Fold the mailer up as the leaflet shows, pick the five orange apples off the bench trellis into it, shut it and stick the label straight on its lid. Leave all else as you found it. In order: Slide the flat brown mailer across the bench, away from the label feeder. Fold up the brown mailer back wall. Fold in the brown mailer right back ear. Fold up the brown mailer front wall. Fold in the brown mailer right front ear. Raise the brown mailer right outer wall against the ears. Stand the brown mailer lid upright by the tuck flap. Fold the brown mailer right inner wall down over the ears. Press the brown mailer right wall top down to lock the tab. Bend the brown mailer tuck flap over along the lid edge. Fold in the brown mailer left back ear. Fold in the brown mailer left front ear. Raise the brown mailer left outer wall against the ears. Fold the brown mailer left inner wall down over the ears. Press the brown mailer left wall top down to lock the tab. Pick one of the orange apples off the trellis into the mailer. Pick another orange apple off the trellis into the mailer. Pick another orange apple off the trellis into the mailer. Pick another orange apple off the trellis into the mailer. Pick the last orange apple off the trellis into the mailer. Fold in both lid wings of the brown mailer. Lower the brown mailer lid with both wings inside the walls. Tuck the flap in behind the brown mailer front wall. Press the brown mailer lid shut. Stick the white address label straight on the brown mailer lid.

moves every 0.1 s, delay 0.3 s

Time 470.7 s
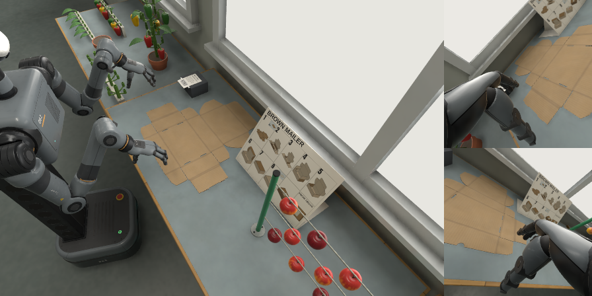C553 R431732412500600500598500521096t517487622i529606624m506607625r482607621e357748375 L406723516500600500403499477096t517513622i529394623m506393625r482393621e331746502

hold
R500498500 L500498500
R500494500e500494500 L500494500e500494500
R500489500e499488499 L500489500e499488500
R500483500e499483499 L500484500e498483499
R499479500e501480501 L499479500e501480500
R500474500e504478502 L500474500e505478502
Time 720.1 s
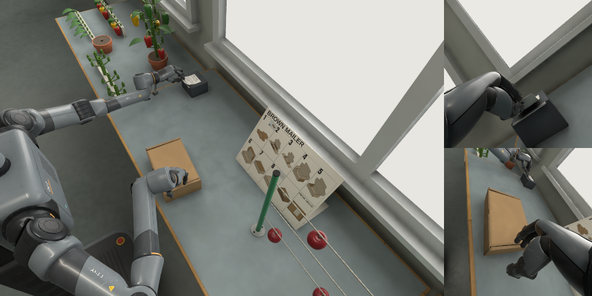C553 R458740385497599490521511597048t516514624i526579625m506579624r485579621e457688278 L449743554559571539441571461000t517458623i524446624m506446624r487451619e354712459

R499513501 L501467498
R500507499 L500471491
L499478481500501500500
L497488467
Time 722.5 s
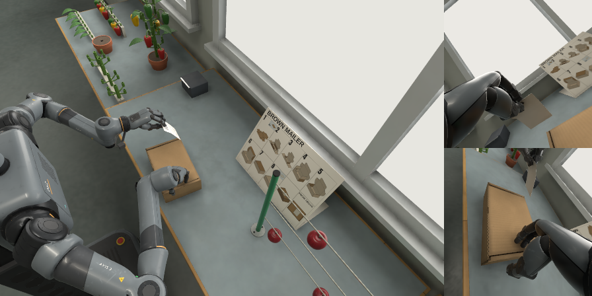C553 R458748390498600491521510597049t516514624i526579625m506579624r485579621e457694281 L441720444564571531437571468000t517458623i524447624m506446624r487450620e317713461

Ri500502500 L516507460e534522482
L514505466
L511504474t502487495i499510495m500507496
L506503486500501500500
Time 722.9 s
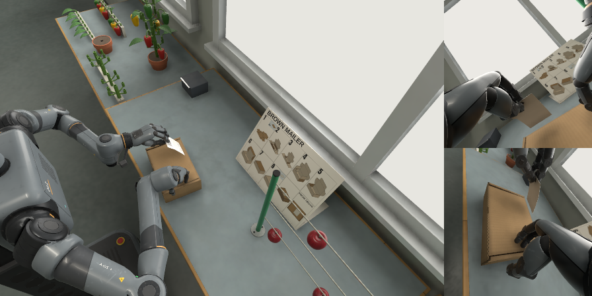C553 R458748390498600490521510597049t516514624i527580625m506579625r485579621e457693281 L448723425564571531437571468000t517458623i524447624m506446624r487450620e332724454

hold
Ri500500501
hold
hold
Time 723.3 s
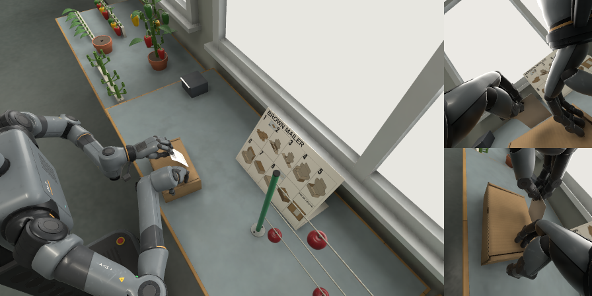C553 R458748390498600491521510597049t516514624i527580625m506579625r485579621e457693281 L452725416564571531436571469000t517458623i524447624m506446624r487450620e338727450

hold
Ri500500499
L501500502
hold
hold
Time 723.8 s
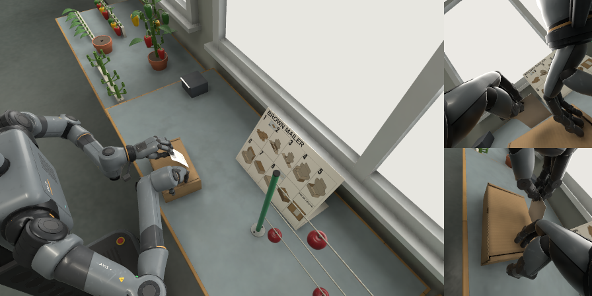C553 R458748390498600491521509597049t516514624i527580625m506579625r485579621e457693281 L452725416564571530436571469000t517458623i524447624m506446624r487450620e337727450

Ri500499500
hold
L501505501
L502512502
L500516501
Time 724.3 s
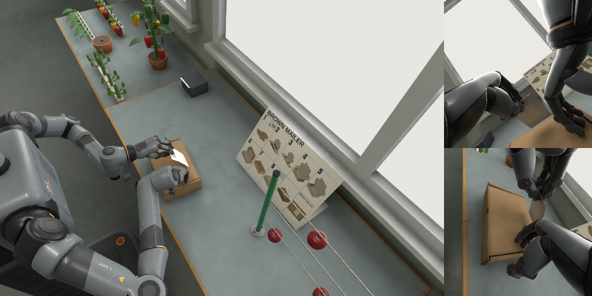C553 R458748390498600491521510597049t516514624i527579624m506579625r485579621e457693281 L452724416564571530436571469000t517458623i524447624m506446624r487450620e337727450

L495515498
L491513496e492500501
L489512495
L489513495
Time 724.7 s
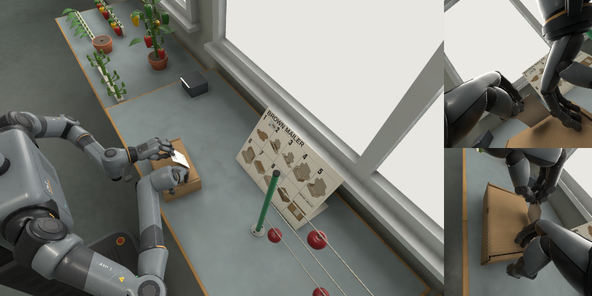C553 R458748390498600491521510597049t516514624i526579624m506579625r485579621e457693281 L452729417564571531436571469000t517458623i524447624m506446624r487450620e335728449

L489515494
L490516495
L491517496
L492517496
